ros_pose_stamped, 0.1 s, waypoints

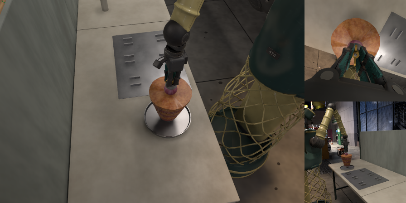R 591 -134 307, 0 1 -100, -26 -97 -1, 16. Base. Camera 939 328 966, -28 -50 -82, -87 49 0
pose: {position: {x: 0.5909, y: -0.1342, z: 0.3067}, orientation: {x: -0.991, y: 0.130, z: 0.000, w: 0.004}}
gripper: {position: 0.0163}
base: {forward: 0.0000, left: 0.0000, turn_left: 0.000}

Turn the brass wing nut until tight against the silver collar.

pose: {position: {x: 0.5913, y: -0.1337, z: 0.3068}, orientation: {x: -0.932, y: 0.362, z: 0.001, w: 0.000}}
gripper: {position: 0.0003}
base: {forward: 0.0007, left: 0.0000, turn_left: 0.000}
